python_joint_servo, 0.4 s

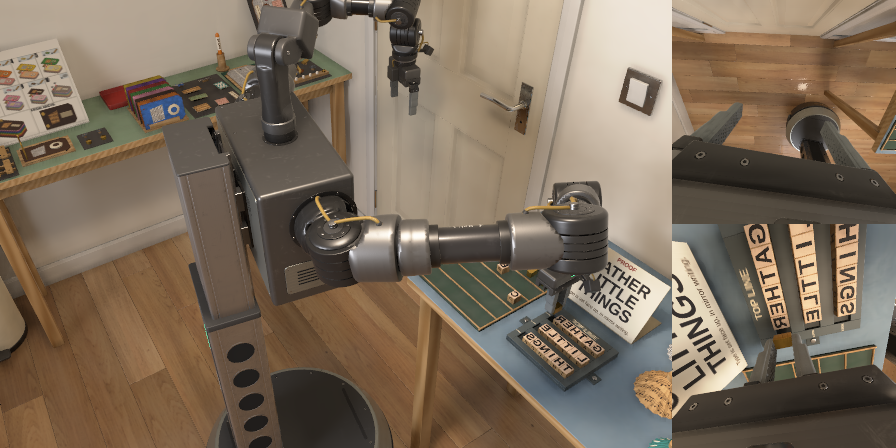R joints 100 31 -118 91 -68 8 48, 564 -279 55, 0 0 -100, -98 -19 0, 23. L joints 124 48 -121 93 -84 22 130, 524 426 225, 0 0 -100, 0 -100 0, 110. Torso joints 676. Base. Camera -189 -1001 1070, 25 73 -63, 93 -36 -4
right.servo_j([1.750, 0.546, -2.052, 1.580, -1.183, 0.147, 0.835])
right.gripper.move(0.023)
left.servo_j([2.167, 0.839, -2.119, 1.626, -1.468, 0.380, 2.270])
left.gripper.move(0.110)
torso.move(0.676)
base.move(0.000, 0.000, 0.000)

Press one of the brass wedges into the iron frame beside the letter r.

right.servo_j([1.742, 0.545, -2.054, 1.574, -1.178, 0.142, 0.832])
right.gripper.move(0.000)
left.servo_j([2.167, 0.838, -2.120, 1.625, -1.468, 0.381, 2.269])
